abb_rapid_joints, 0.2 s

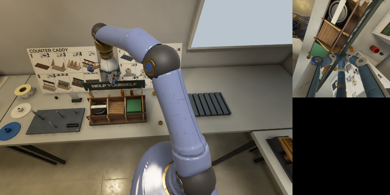R joints -18 42 24 65 -14 79 39, 526 297 223, -7 0 -100, 100 2 -7, 1, tips 0 -13 146, 6 4 145, -5 4 146. Torso joints 486. Base. Camera 14 147 742, 60 -3 -80, -5 -100 0
MoveAbsJ [-18.4,41.7,24.1,65.1,-13.6,79.1,38.8], vmax, fine, tool0;
g_MoveTo 1.4;
Set_thumb [0.0,-12.6,146.2];
Set_index [5.6,4.1,145.5];
Set_middle [-5.3,4.0,145.7];
Set_torso [486.4];
Set_base [0.0,0.0,0.0];

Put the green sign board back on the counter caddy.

MoveAbsJ [-18.3,42.1,24.0,66.2,-13.7,77.6,38.9], vmax, fine, tool0;
g_MoveTo 5.4;
Set_thumb [0.0,2.8,138.1];
Set_index [-11.8,-7.2,132.8];
Set_middle [11.9,-7.2,132.6];
Set_base [-0.1,0.0,0.0];
